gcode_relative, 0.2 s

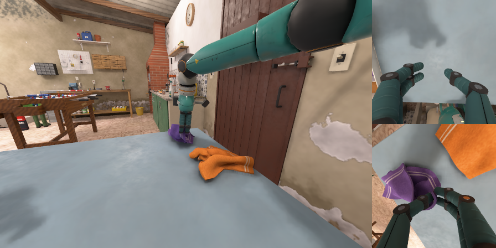R 673 -198 86, 23 0 -97, -93 28 -23, 0, tips 0 -7 144, 12 8 146, -12 9 146. L 415 209 141, 0 0 -100, -1 -100 0, 40, tips 0 29 146, 12 -28 146, -12 -28 146. Base. Head -20 17. Camera 196 -32 263, 90 -33 -29, -34 -94 0

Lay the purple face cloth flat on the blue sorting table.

T1 G91 G1 X-5.2 Y13.8 Z20.1
T2 G91 G1 X0.0 Y0.0 Z0.0 A0.0 B0.0 C0.0 S39.9
